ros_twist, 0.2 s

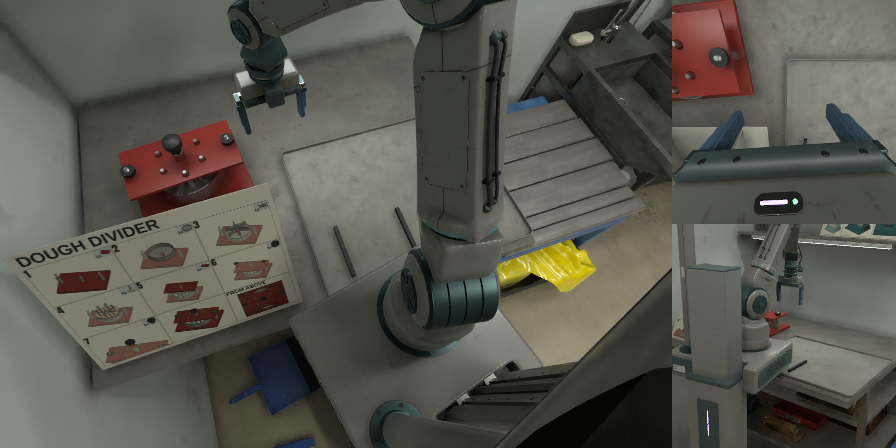R 540 51 202, 0 1 -100, -11 -99 -1, 109. Base. Camera 18 224 809, 36 -24 -90, -51 -86 2

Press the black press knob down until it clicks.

twist: {linear: {x: -0.061, y: -0.130, z: 0.004}, angular: {x: -0.02, y: -0.01, z: 0.00}}
gripper: {position: 0.110}
cmd_vel: {linear: {x: 0.000, y: 0.000}, angular: {z: 0.00}}
